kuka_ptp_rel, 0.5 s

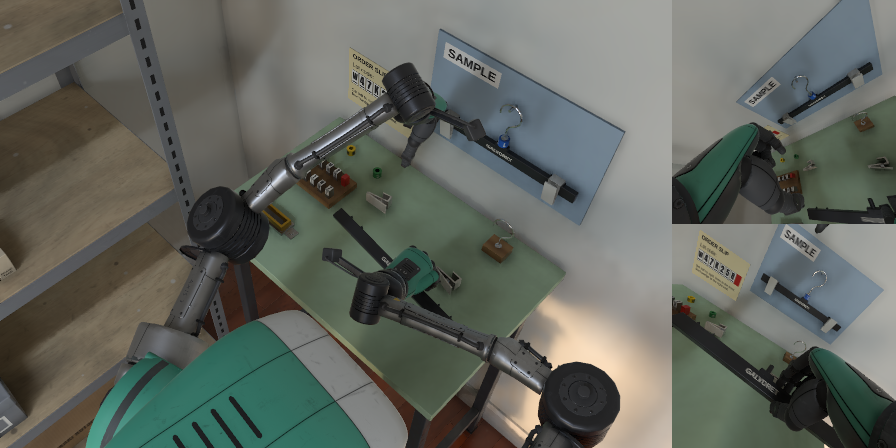R joints 109 20 -96 110 43 -93 108, 536 30 113, 31 4 -95, 92 -26 29, 18, tips 15 25 125, 20 59 125, 4 57 126, -12 55 122, -27 54 109. L joints 117 12 -64 57 57 -100 32, 644 83 343, -1 14 -99, -100 1 1, 43, tips 15 -4 125, 15 -80 126, 6 -44 74, -10 -40 66, -21 -39 59. Torso joints 197. Base. Camera -115 -176 1144, 54 29 -79, 48 -88 0

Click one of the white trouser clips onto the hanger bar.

R: PTP_REL {A1 11.67, A2 11.41, A3 -8.14, A4 19.63, A5 -22.54, A6 -4.18, A7 1.80}
R: GRIP(3.6)
L: PTP_REL {A1 -5.86, A2 9.67, A3 -5.66, A4 8.59, A5 -4.79, A6 3.50, A7 -5.91}
L: GRIP(25.0)
L: SET_thumb({thumb_x 0.0, thumb_y -7.4, thumb_z 0.7})
L: SET_index({index_x 0.0, index_y 4.5, index_z 0.1})
L: SET_middle({middle_x 0.0, middle_y 0.9, middle_z 0.3})
L: SET_ring({ring_x 0.0, ring_y -0.9, ring_z 0.2})
L: SET_little({little_x 0.5, little_y 0.3, little_z 0.0})
SET_torso({t1 -3.4})
